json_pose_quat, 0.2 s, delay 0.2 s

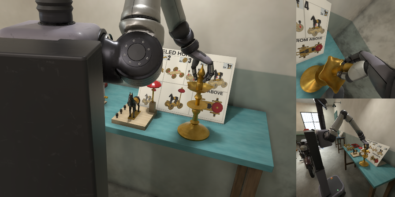R 437 -359 240, 0 -1 -100, -3 -100 1, 19, tips 13 23 104, 18 54 105, 4 54 105, -10 49 102. Base. Camera -428 -206 566, 90 4 -44, 7 -100 4
{"arm": {"position": [0.437, -0.359, 0.240], "rotation": [0.003, 1.000, -0.017, 0.002], "gripper": 0.019, "thumb": [0.013, 0.023, 0.104], "index": [0.018, 0.054, 0.105], "middle": [0.004, 0.054, 0.105], "ring": [-0.010, 0.049, 0.102]}, "base": [0.000, 0.000, 0.000]}

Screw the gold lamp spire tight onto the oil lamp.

{"arm": {"position": [0.437, -0.361, 0.239], "rotation": [0.001, 0.863, -0.505, -0.001], "gripper": 0.004, "thumb": [0.014, 0.037, 0.100], "index": [0.017, 0.047, 0.103], "middle": [0.004, 0.050, 0.104], "ring": [-0.010, 0.050, 0.102]}}
